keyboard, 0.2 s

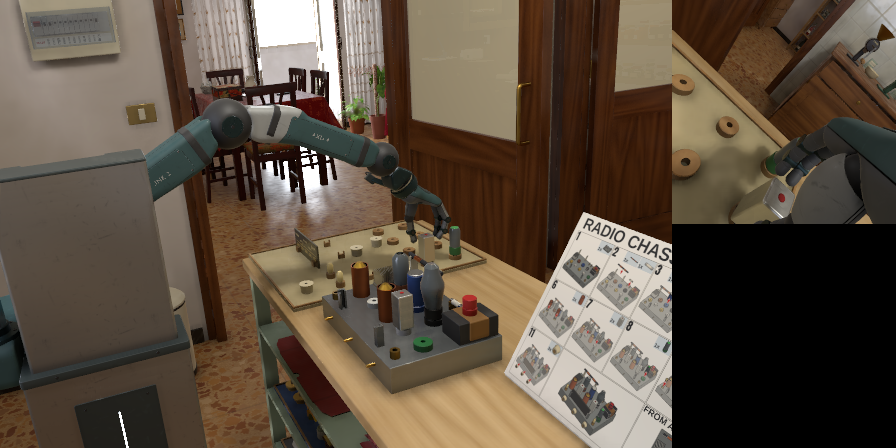R 175 517 1406, 0 100 0, 92 0 39, 48, tips 15 15 124, 21 78 125, 4 78 126. Base. Camera 1422, -3 32 95, 100 8 0

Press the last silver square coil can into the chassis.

> x7 thumb 0 6 0 index 0 -5 0 middle 0 -5 0
